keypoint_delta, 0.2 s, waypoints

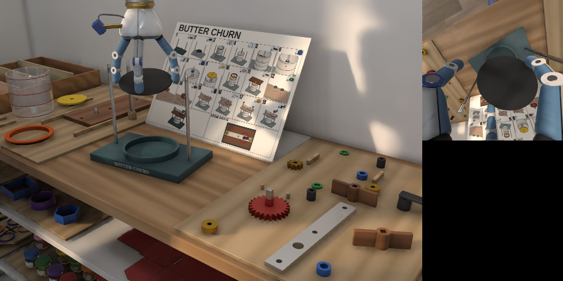R -148 273 975, -1 100 -9, 1 9 100, 123, tips 0 -65 148, 64 33 147, -64 33 147. Base. Camera 475, -1 39 92, 100 1 0

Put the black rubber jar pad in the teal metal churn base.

R500533500500502515500499486t500500501i490498502m510498502
